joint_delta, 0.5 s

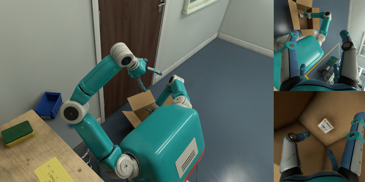R joints 80 74 -117 94 33 -29 14, 443 -478 179, 20 -14 -97, 29 95 -8, 67, tips 0 -40 123, 96 0 109, 0 40 123, -96 0 108. L joints 157 42 -36 86 -50 92 52, 270 -25 1015, -8 -67 -74, 52 -66 54, 126, tips 0 73 123, 73 0 123, 0 -73 123, -73 0 123. Torso joints 5. Camera -133 567 1545, 45 -60 -66, -76 -65 7

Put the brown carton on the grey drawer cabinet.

R449428510400474534534499t500500500i500500501m500501500r499500499 L498500500502500499500500
